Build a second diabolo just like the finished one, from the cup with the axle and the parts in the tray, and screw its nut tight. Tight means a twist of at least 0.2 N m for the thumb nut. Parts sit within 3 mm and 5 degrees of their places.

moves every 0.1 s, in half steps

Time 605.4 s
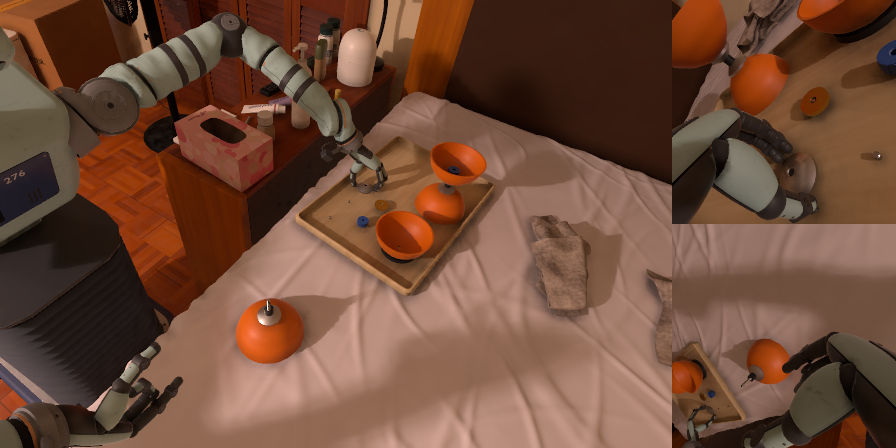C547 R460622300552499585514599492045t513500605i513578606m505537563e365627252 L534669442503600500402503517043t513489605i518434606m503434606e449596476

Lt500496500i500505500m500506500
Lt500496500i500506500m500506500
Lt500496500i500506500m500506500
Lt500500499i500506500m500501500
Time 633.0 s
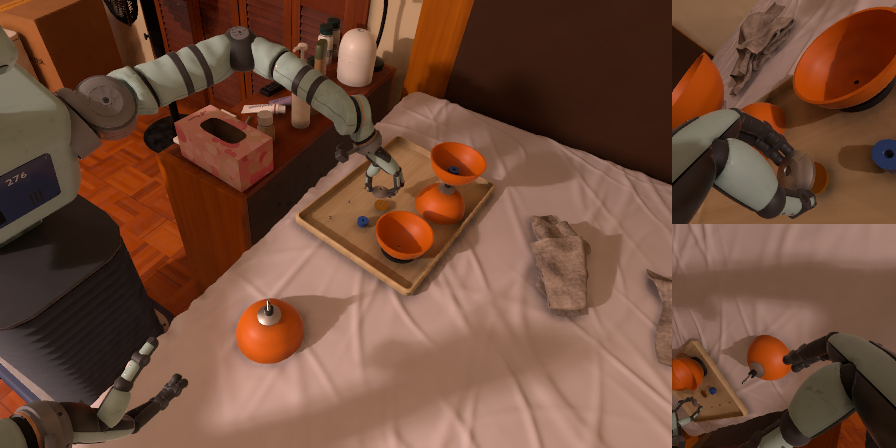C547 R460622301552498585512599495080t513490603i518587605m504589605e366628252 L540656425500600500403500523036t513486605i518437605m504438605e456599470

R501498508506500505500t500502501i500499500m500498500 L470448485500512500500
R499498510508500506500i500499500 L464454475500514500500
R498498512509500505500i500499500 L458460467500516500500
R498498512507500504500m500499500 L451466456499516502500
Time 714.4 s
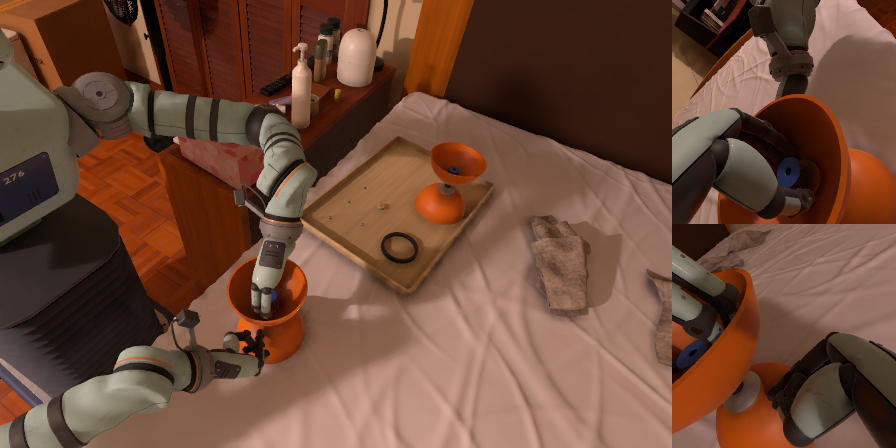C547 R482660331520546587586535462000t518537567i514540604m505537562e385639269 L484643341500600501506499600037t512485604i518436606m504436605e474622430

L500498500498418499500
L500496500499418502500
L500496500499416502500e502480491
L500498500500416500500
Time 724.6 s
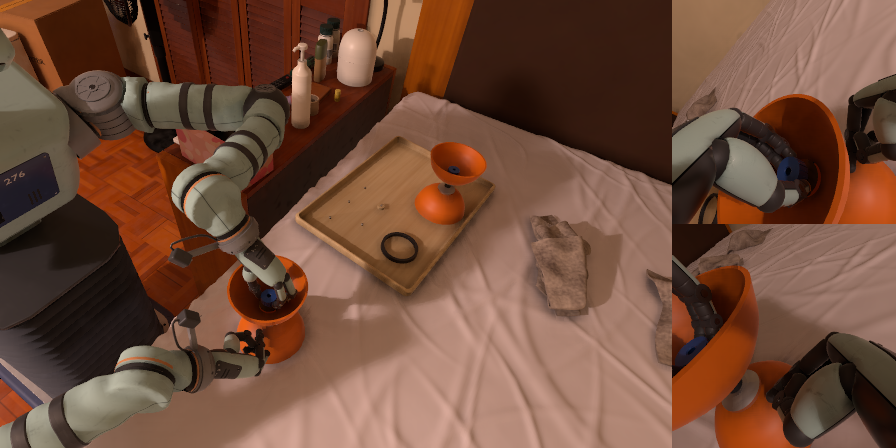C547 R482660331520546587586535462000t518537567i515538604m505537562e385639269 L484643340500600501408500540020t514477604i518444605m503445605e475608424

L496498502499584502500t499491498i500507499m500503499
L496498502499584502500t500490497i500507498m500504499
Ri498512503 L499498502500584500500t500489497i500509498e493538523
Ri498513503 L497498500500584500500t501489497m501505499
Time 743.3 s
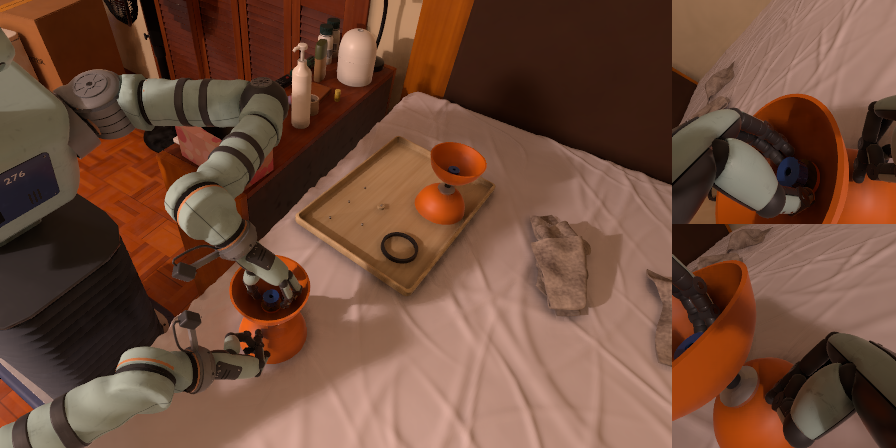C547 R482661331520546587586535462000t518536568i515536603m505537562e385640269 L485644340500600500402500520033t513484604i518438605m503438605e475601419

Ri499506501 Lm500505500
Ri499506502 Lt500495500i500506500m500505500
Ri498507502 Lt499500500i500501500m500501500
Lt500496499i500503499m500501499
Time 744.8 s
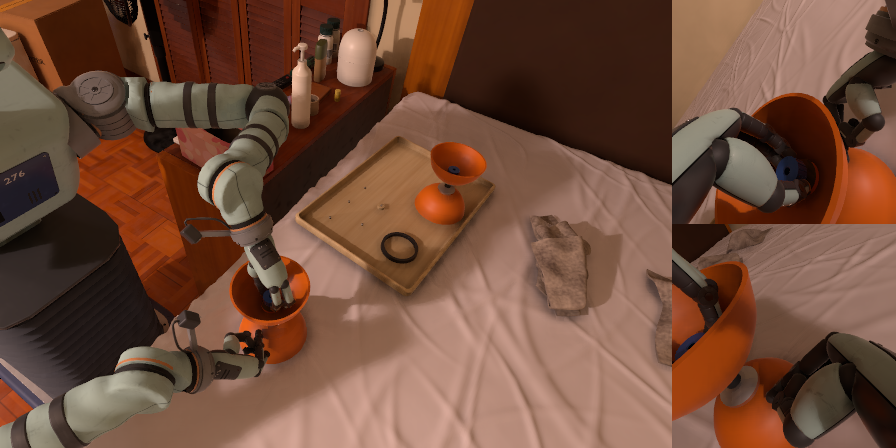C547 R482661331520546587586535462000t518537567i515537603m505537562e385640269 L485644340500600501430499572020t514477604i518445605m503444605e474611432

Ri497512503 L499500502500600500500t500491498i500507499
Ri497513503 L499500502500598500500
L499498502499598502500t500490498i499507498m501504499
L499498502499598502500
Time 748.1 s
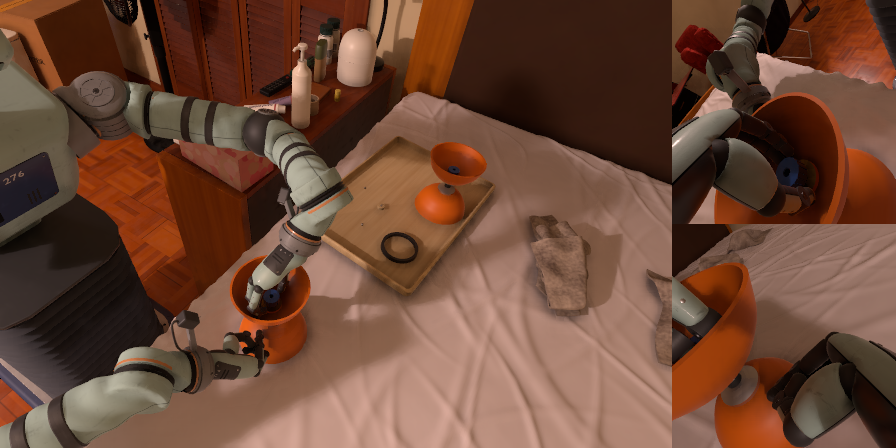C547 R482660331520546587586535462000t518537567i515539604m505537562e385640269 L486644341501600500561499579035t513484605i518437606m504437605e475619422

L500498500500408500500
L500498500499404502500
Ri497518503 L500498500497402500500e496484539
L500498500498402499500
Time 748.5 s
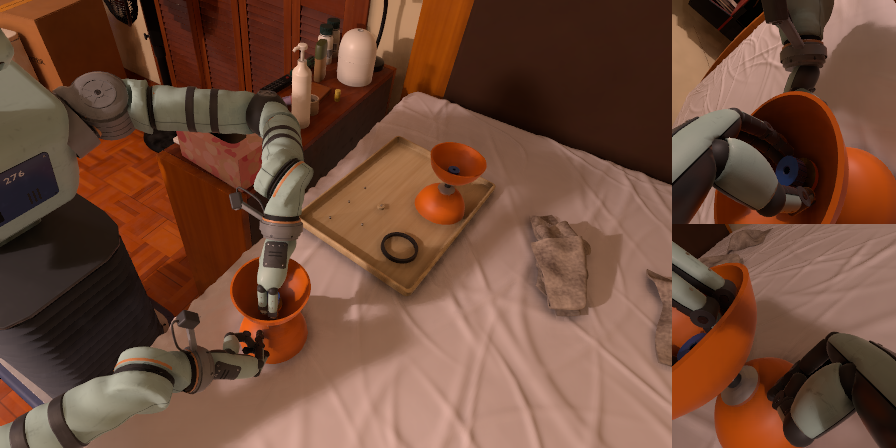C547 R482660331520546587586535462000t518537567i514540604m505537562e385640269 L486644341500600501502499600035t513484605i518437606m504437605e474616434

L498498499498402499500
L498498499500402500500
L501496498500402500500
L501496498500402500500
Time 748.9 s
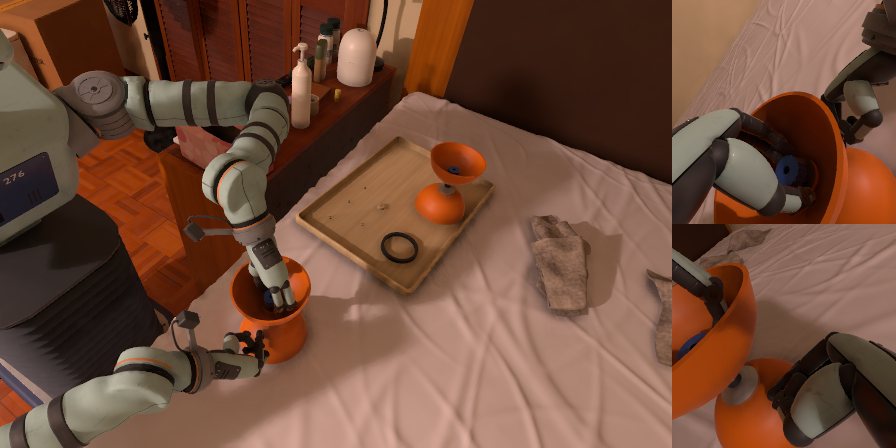C547 R482660331520546587586535462000t518537567i514540605m505537562e385640269 L485644340499600500426499567035t513484605i518437606m504437605e475608430

L500498500501412498500
L500498500501434498500
L499496502501458498500
Ri497519503 L499496502501482498500
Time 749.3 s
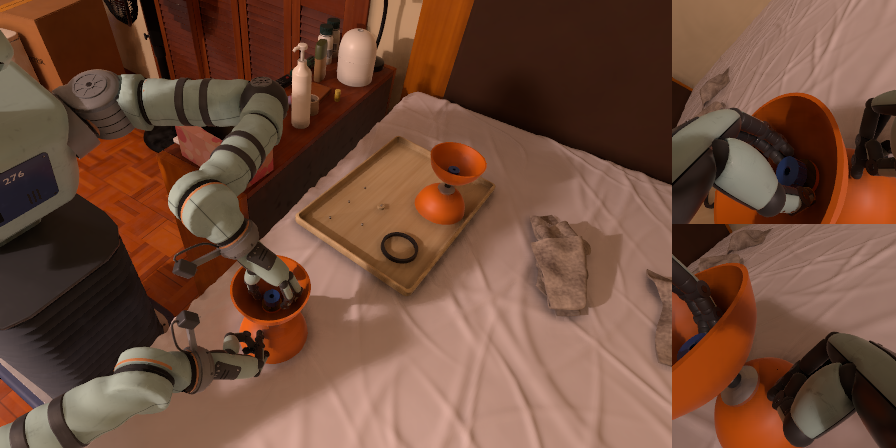C547 R482660331520546587586535462000t518537567i514540604m505537562e385640269 L485644340500600500402500522035t513484605i518437606m504437605e475602420

hold
hold
Lt499496500i500504500m500503500
L502498501t499494500i500506500m500505500
L503498503i500506500
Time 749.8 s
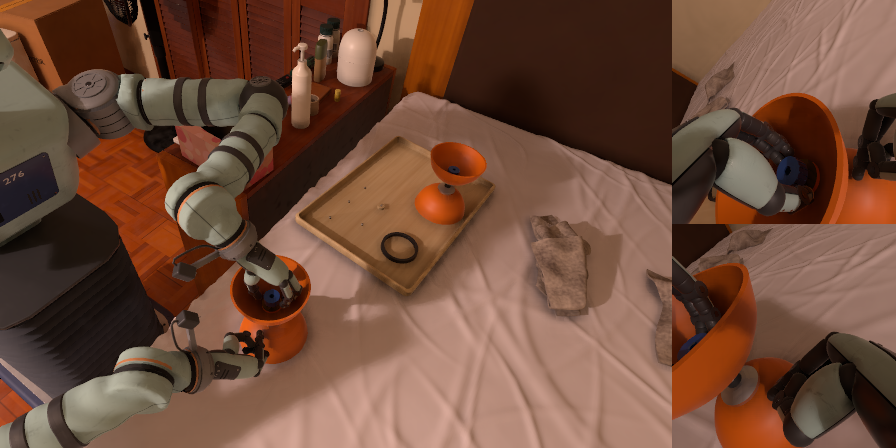C547 R482660331520546587586535462000t518537567i514540605m505537562e385640269 L485644340500600500402500520032t513483605i518439606m504438605e475601419

Lt500495500i500506500m500505500
Lt500498500i500502500m500501500
Lt501494499i500503499m500501500
Lt501491497i500506498m500501499
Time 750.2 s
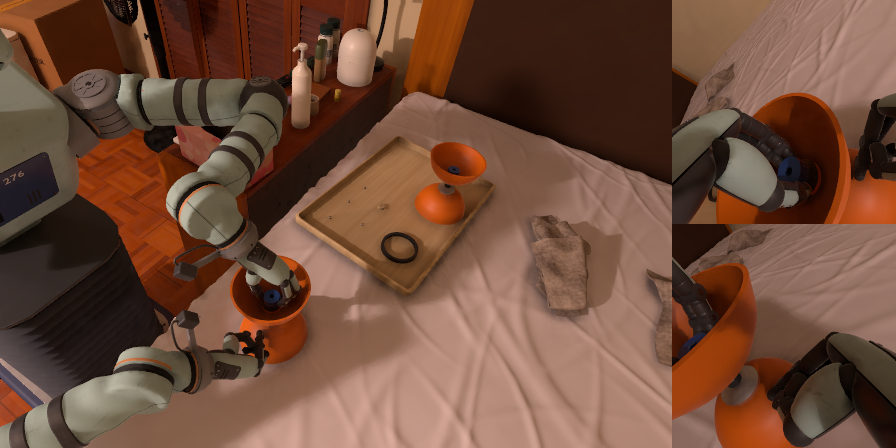C547 R482660331520546587586535462000t518537567i514540605m505537562e385640269 L486644340500600500402500520022t513478605i518444605m504443605e475601419

Lt500494498i500503498m500501499
Lt500493498i500505499m500502499
Li500502500
L499498502500502500500
Ri497517503 L500500500500520500500
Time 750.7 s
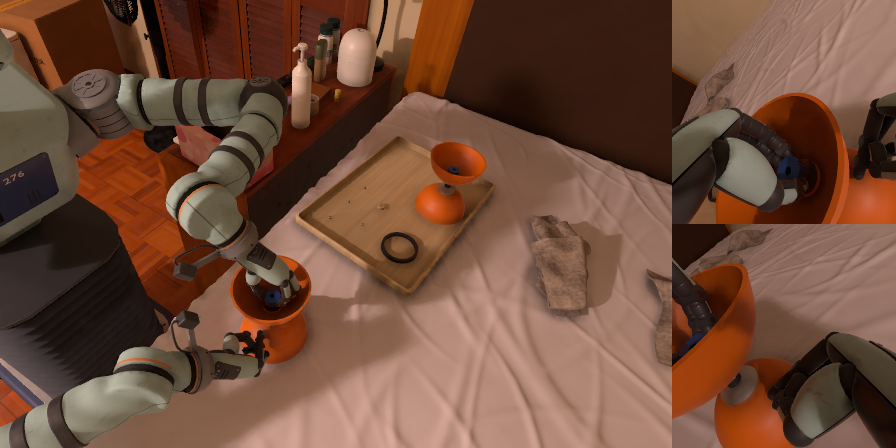C547 R482660331520546587586535462000t518537567i514541605m505537562e385640269 L485644340500600501402500521016t513474603i518447605m504444604e475601419

L500500500499544502500t500496499i500503499
L499500502499568502500t500495499m500502500
L499500502500588500500t501494499i500504499
Ri497516503 L499500502500596500500t501493499m500503500
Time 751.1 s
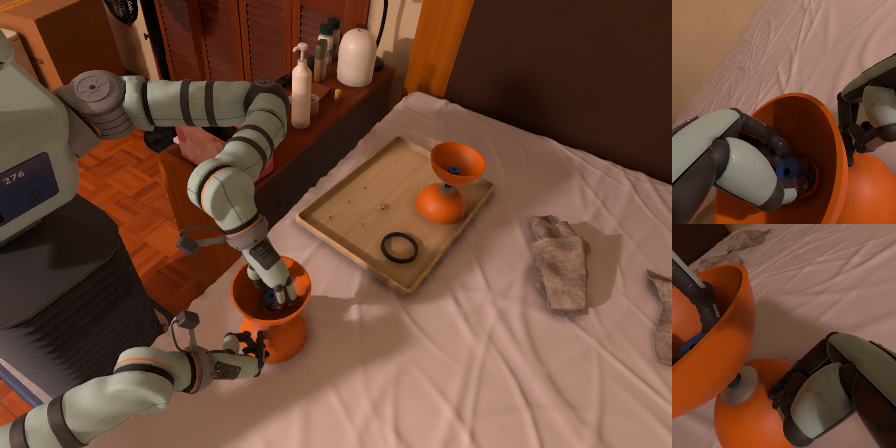C547 R482660331520546587586535462000t518537567i514541605m505537562e385640269 L485644340500600501424500565016t513474604i518448605m504444605e475608429

L499500502499598502500t501492498i499505499m500503499
L499500502499598502500
Ri497517503 L500500503499598502500t500493498m500504499e498538496
L500500503499598502500t499494499m500503500
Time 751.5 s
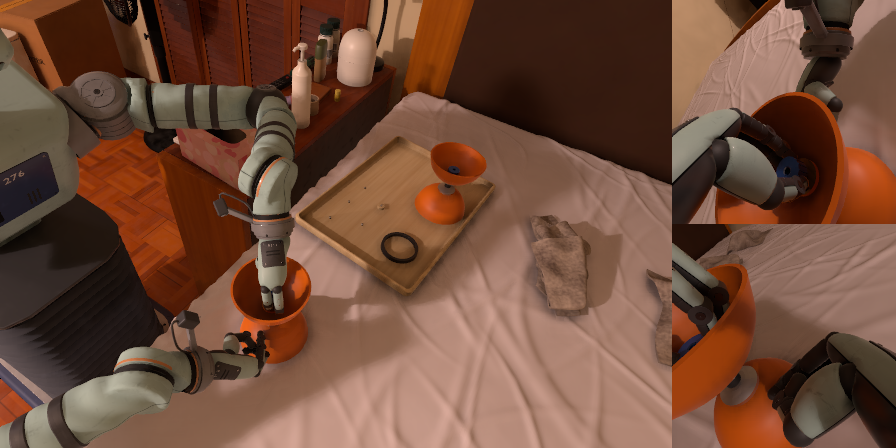C547 R482660331520546587586535462000t518537567i514541605m505537562e385639269 L486644341501600501489499599015t514473604i517447605m503445605e474615434

L499500502499598502500t498496499i500504499
L499500502502600501500m500502499
Ri497515502 L499500502502596501500t498498499i500502499
L500500500499578502500m501501499
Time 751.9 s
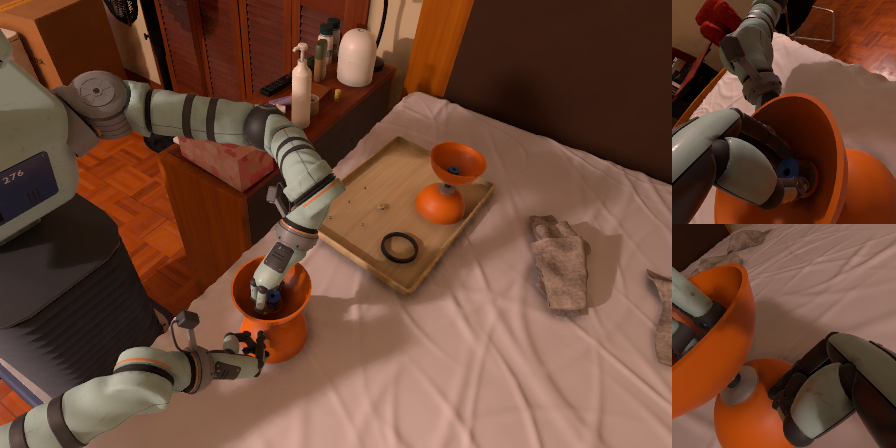C547 R482660331520546587586535462000t518537567i514542605m505537562e385639269 L486644341500600500560500580016t513475604i517447605m503445605e475618422

Ri497514502 L500498500500556500500t499499500i500501500
L499498502501530498500t499496499i500502500
Lt499492498i500505499m500502500
hold
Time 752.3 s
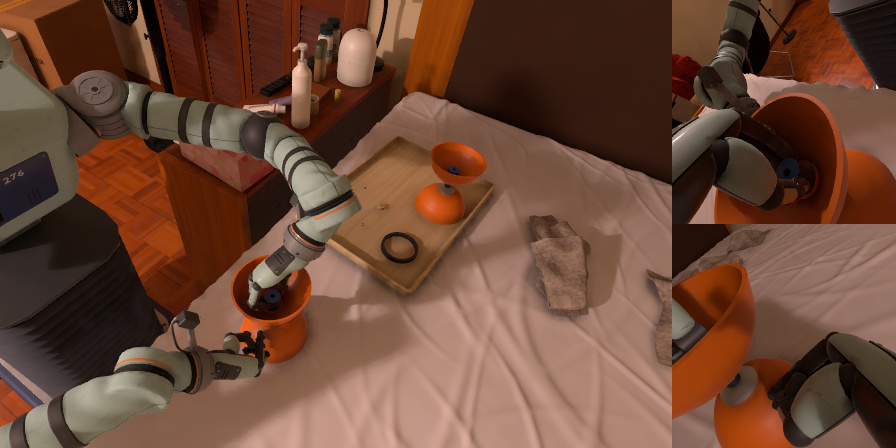C547 R482660331520546587586535462000t518537567i514541605m505537562e385639269 L486644341500600499578500562017t513475604i517447605m504445605e475617416

Lt499493499i500504499
Ri498514502 Lt499496499i500503499
Lt500499500i500501500m500501500
Ri498513502 Lt500501500i500499500m500499500
Lt500501500i500498500m500498500
Lt500502500i500498500m500497500
Lt500502500i500497500m500497500
Lt500506500i500493500m500494500
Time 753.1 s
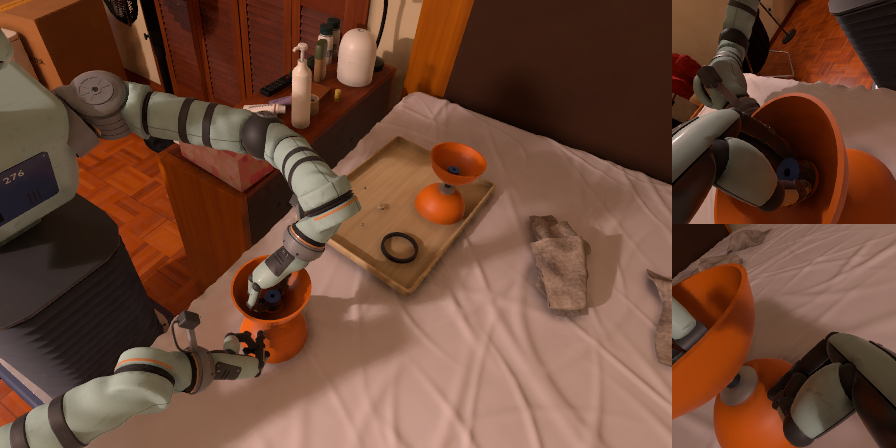C547 R482660331520546587586535462000t518537567i514541605m505537562e385639269 L486644341500600500578500562022t513478605i518445605m504442605e475617416

Lt499507500i500492500
hold
Ri498513503
hold
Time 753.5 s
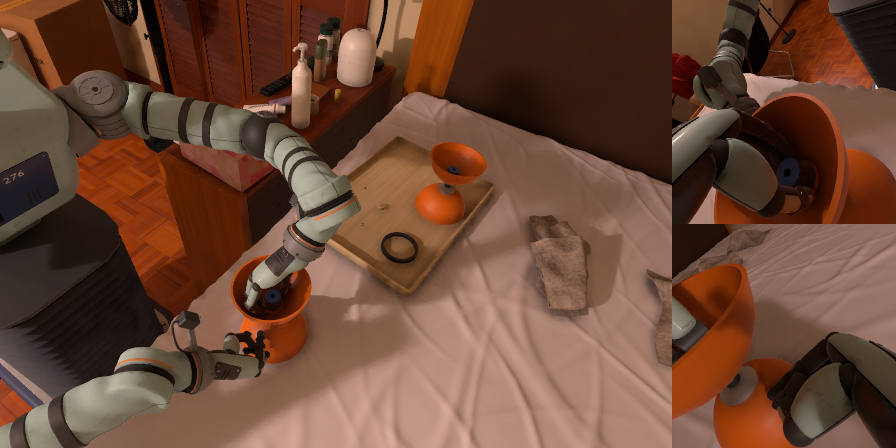C547 R482660331520546587586535462000t518537567i514541605m505537562e385639269 L486644341500600500578500562034t513484605i518438605m504437605e475617416

hold
Ri498512502 L499498502500496500500
L499498502500480500500
Ri497514503 L500498500500458500500
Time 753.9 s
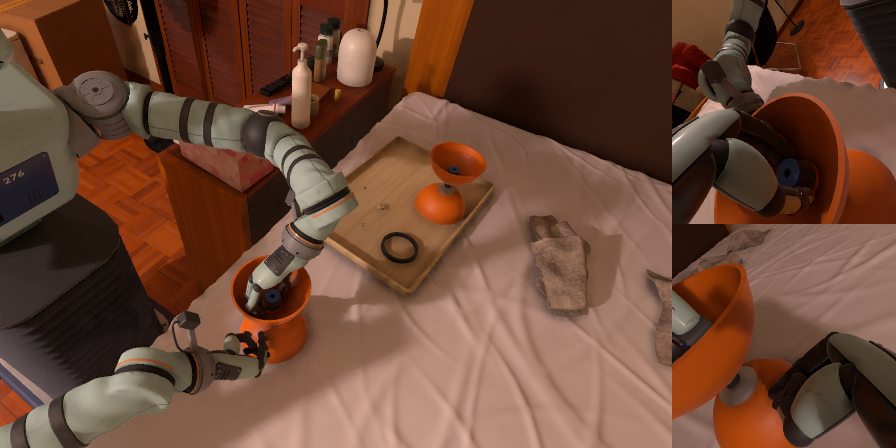C547 R482660331520546587586535462000t518537567i514542604m505537562e385639269 L486644341500600500571500571034t513484605i518437605m504437605e475618418

Ri498511503 L500498500500430500500
L499498502500412500500
Ri498510502 L499498502500404500500
L500498500497402500500
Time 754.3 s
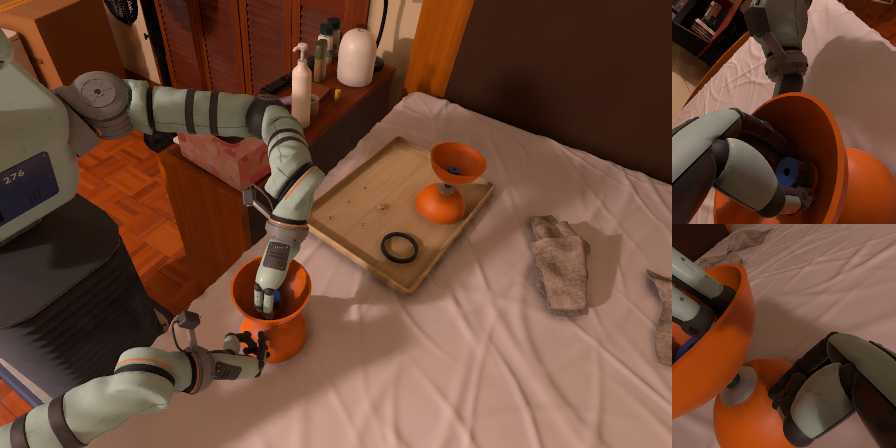C547 R482660331520546587586535462000t518537567i514542604m505537562e385639269 L486644341500600501511499599034t513484605i518437605m504437605e474617430

L500498500497402500500
Ri498508502 L498498499500402500500
Ri498507502 L498498499500402500500e504478485
Ri499505502 L500496500498402499500
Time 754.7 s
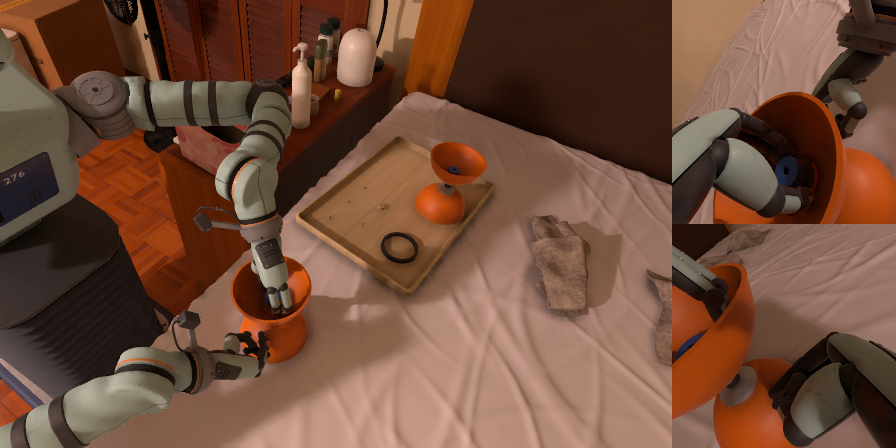C547 R482661331520546587586534462000t518537567i514542604m505537562e385640269 L485644341499600501440499580034t513484605i518437605m504437605e474610434

Ri499504502 L501496498498402499500
Ri499503501 L500496500501406498500
Ri499502501 L500496500501424498500
Ri499501500 L500496500501444498500
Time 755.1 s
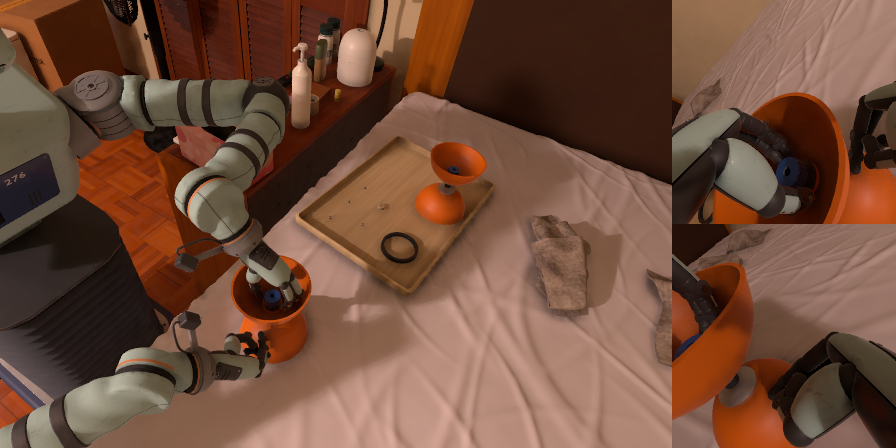C547 R482661331520546587586535462000t518537567i515541604m505537562e385640269 L486644340499600499406500533034t513484605i518437605m504437605e475603423

Ri500500501 L499496502501470498500
Ri500499500
Ri499502501
Ri500499499 L499498502
Lt500496500i500503500m500503500
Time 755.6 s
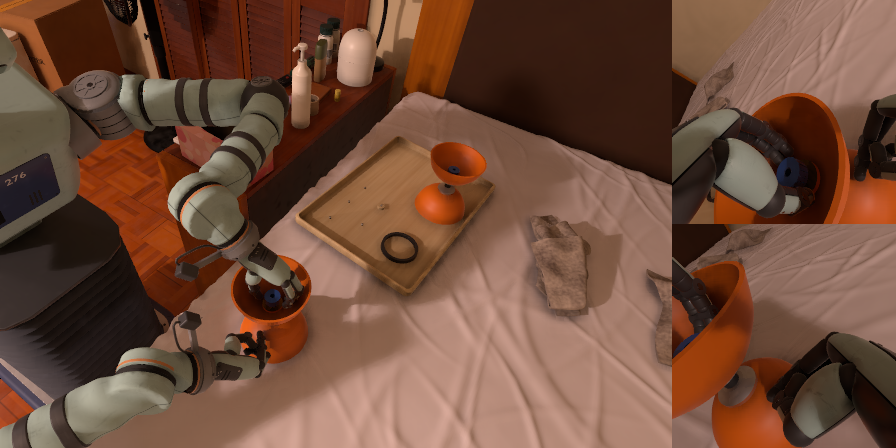C547 R482661331520546587586535462000t518537567i515538604m505537562e385640269 L486644340500600500402500521034t513484605i518437605m504437605e475601420

Lt500494500i500505500m500505500
Lm500505500
Lt500495500i500505500m500505500
Ri500499500 L497496500500502500500t500499500i500501500m500501500
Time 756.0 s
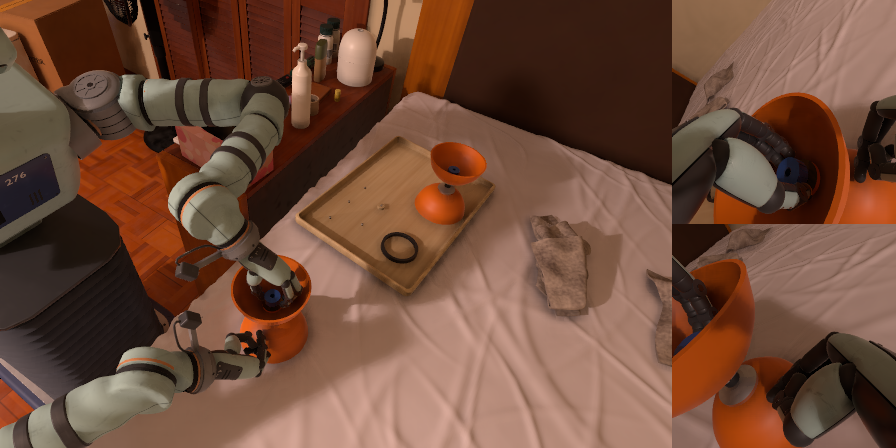C547 R482661331520546587586535462000t518537567i515537603m505537562e385640269 L486644340500600500402500521025t513480605i517442605m504442605e475601420

L499496502500520500500t500495499i500502500
Ri500498499 L499498502500542500500t501491498i500504499m500501499
Ri500500501 L496500502500568500500t501490497i500505498m500502499
Ri499503501 L497498503500590500500t500489497i500506498m500504499
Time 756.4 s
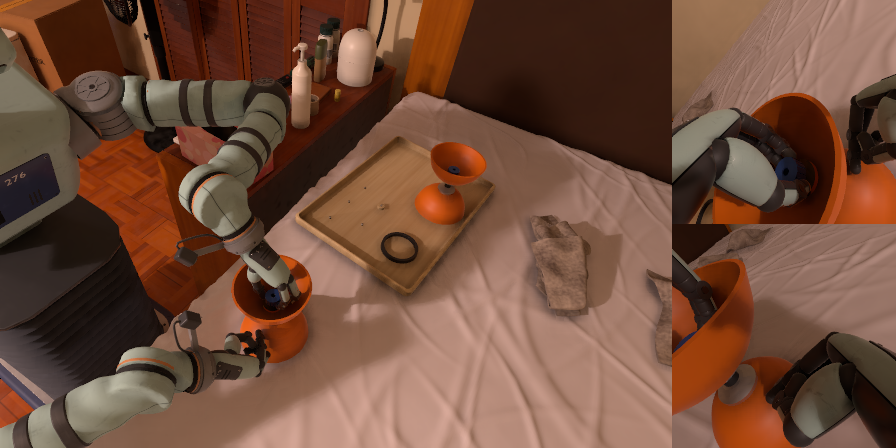C547 R482661331520546587586535462000t518537567i515536603m505537562e385640269 L486644340500600500413500550020t514476604i518444605m504443605e475606426

Ri499503502 L499498502500598500500
Ri499503501 L499498502500598500500t499492498m500504499
L497496500499598502500
L498496499499598502500
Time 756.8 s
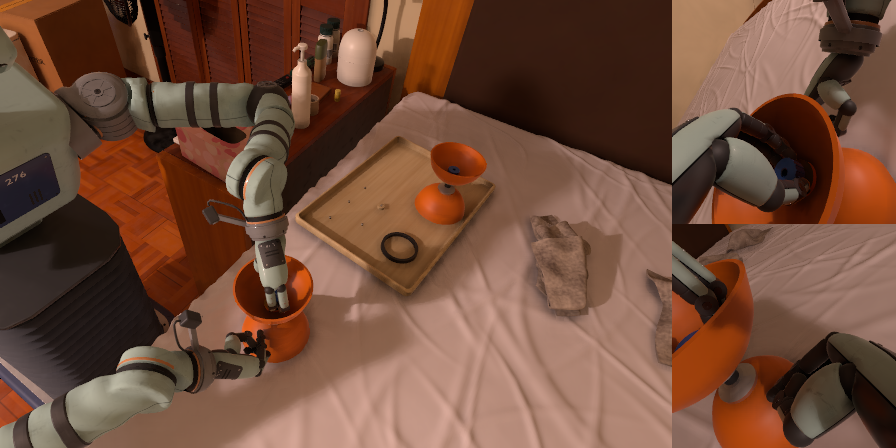C547 R482661331520546587586535462000t518537567i515538604m505537562e385640269 L486644341500600501470499596018t514476604i518446604m503444605e474612435

L498498499499600502500t499491498
Ri500503501 L497498500499598502500
L497498500499598502500
Ri499503501 L497498500499596502500
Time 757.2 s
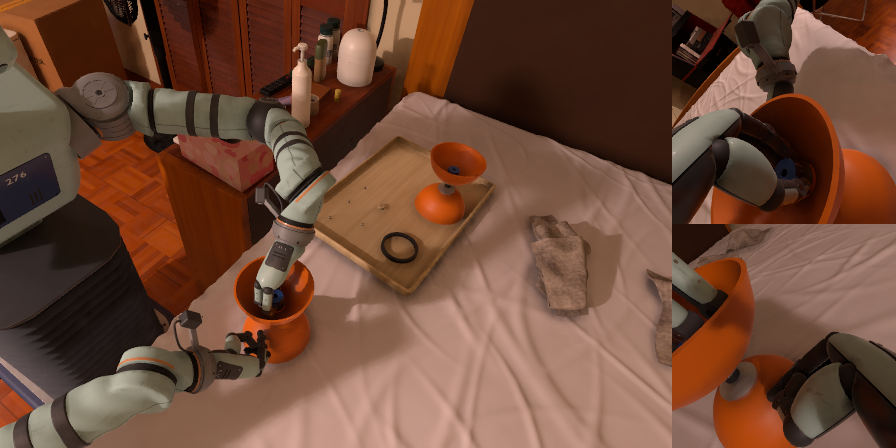C547 R482661331520546587586535462000t518537567i515539604m505537562e385640269 L487644342500600500544500590018t514476604i518446604m503444605e475617427

Ri499504502 L496498499499578502500
L494498498500556500500
L494498498501530498500
Ri499503501 L496498499501510498500i500502500
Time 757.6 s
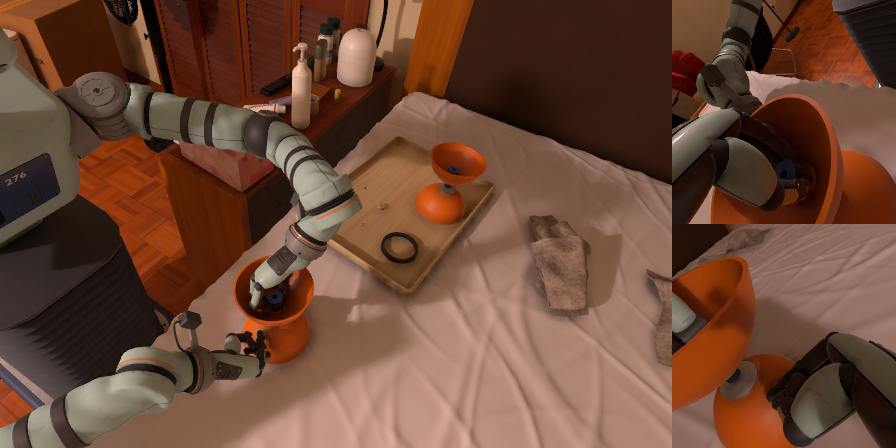C547 R482661331520546587586535462000t518537567i515538604m505537562e385640269 L487644341500600499578500563018t514476604i518447604m503445605e475617417

L496498499t498490497
Ri499504501
hold
Lt499493498
Ri499506502 Lt500498500i500501500m500501500
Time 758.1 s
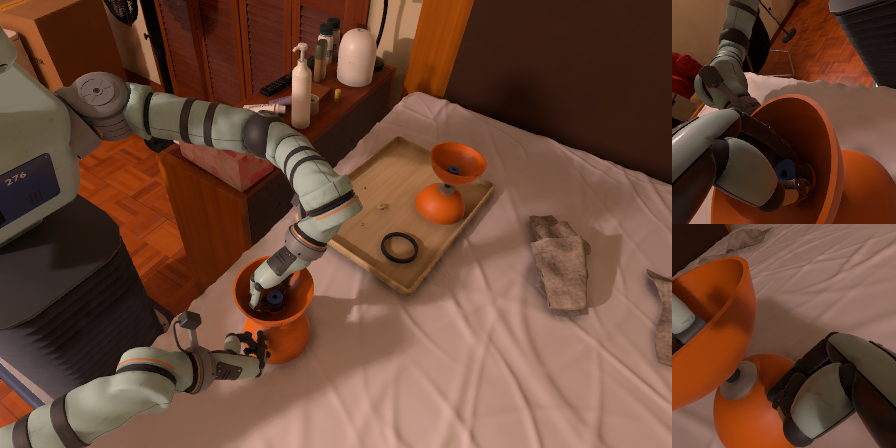C547 R482661331520546587586535462000t518537567i515539604m505537562e385640269 L487644341501600500578500562018t514477604i518447604m503445605e475617416

Ri499506502 L496496499t500501500i500499500m500499500
Lt500501500i500498500m500498500
Ri499505501 Lt500501500i500497500m500497500
Lt500501500i500497500m500497500
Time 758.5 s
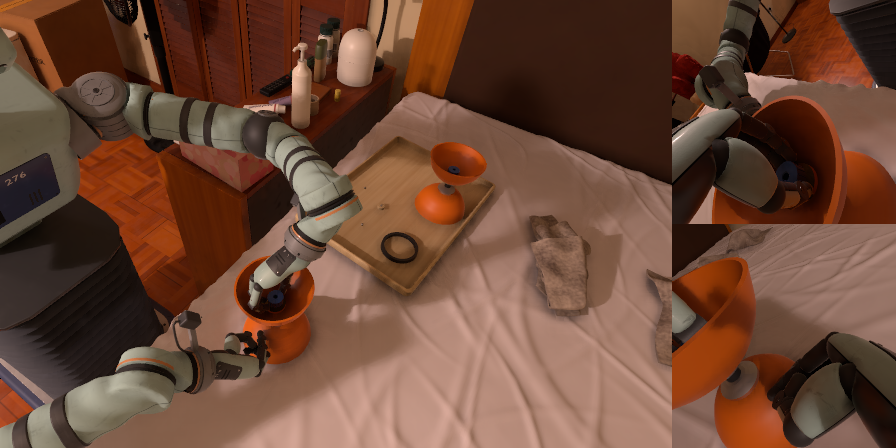C547 R482661331520546587586535462000t518537567i515540604m505537562e385640269 L487644341500600500578500562024t514480605i518445604m503443605e475617416

Ri500501500 Lt499504499i500494500m500495500
Ri500499500 Lt499505499i500494500
Ri500498500 Li500495501
Ri500497499 Lt499502501i500497501m500498501
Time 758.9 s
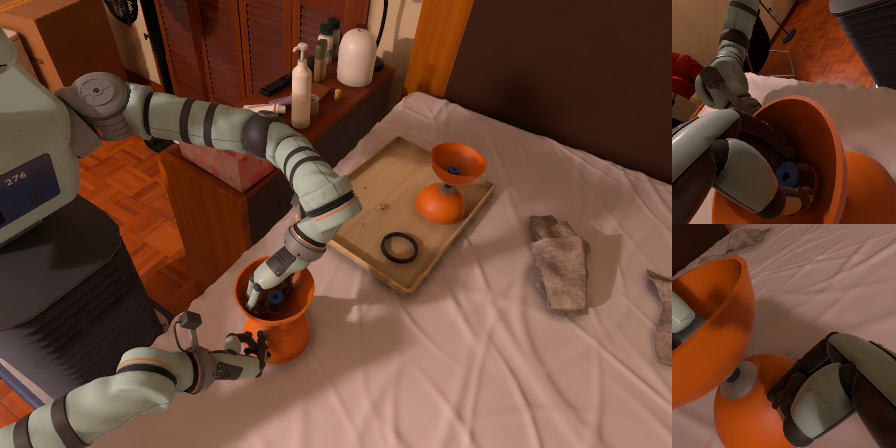C547 R482661331520546587586535462000t518537567i515539603m505537562e385640269 L487644341500600500578500562033t513484604i518439605m503438605e475617416

L496498502500498500500t499500501i500498501
Ri500498500 L496498502500480500500i500499500
Ri500502501 L497496500500456500500
L499496502500432500500
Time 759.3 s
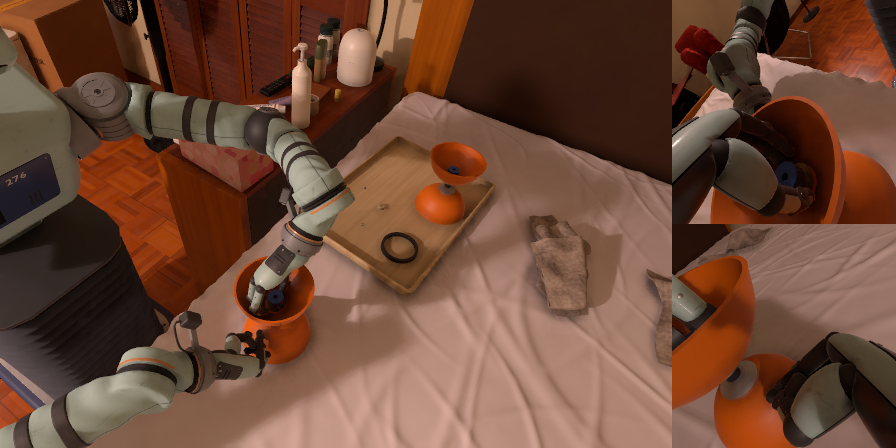C547 R482661331520546587586535462000t518537567i515537604m505537562e385640269 L487644341500600500561499579034t513484605i518438605m503437606e475617420

Ri499503501 L499496502500412500500
Ri499504501 L497496500500404500500
Ri499505502 L498496499498402499500
Ri499503501 L498496499498402499500
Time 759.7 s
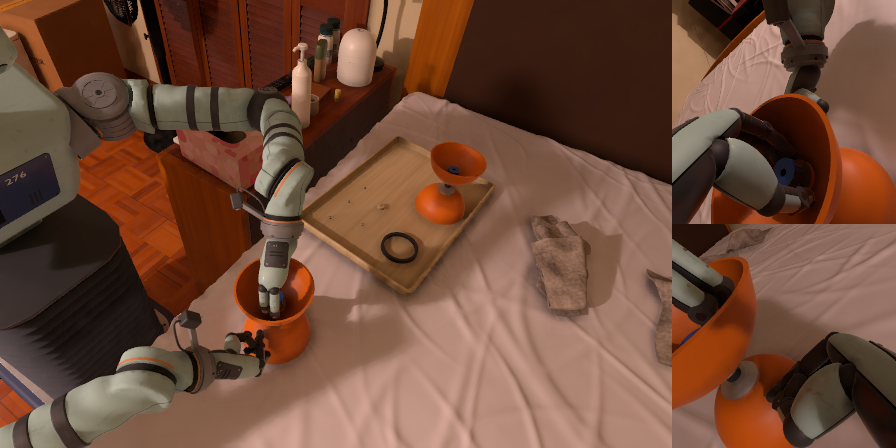C547 R482661331520546587586535462000t518537567i515538604m505537562e385640269 L486644341500600501492499600034t513484605i518437605m503437606e474614433

L498496499497402500500
Ri499504501 L498498499498402499500e502480486
L498498499500402500500
L498496499500402500500
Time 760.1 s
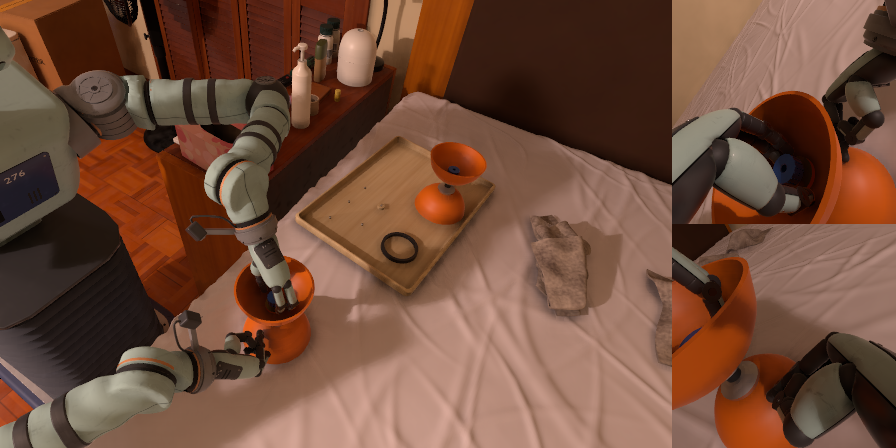C547 R482661331520546587586535462000t518537567i515538604m505537562e385640269 L486644341499600500426499567034t513484605i518437605m503437606e474608432

L498496499501406498500
L498496499501424498500
L500496500503444497500
Ri499505502 L500496500503470497500
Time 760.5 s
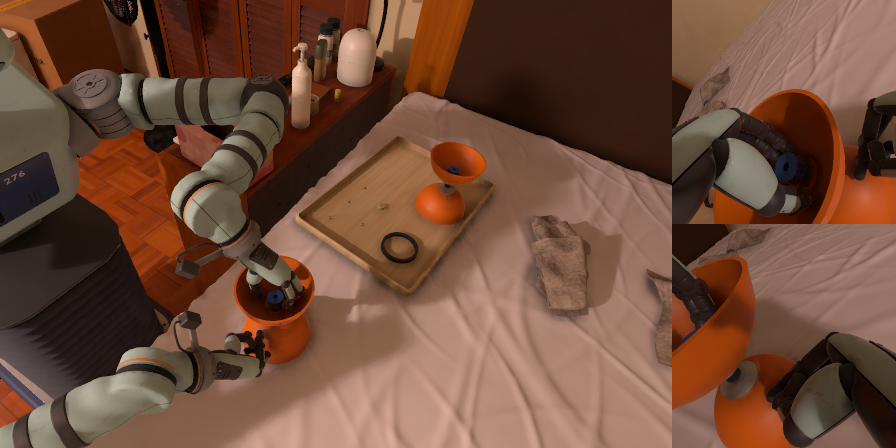C547 R482661331520546587586535462000t518537567i515538604m505537562e385640269 L486644340500600500402500522034t513484605i518437605m503437606e475601421

L499496502501490498500
hold
Ri499506502
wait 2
Ri499506502 L497496500
hold
Ri499507502 L497496500
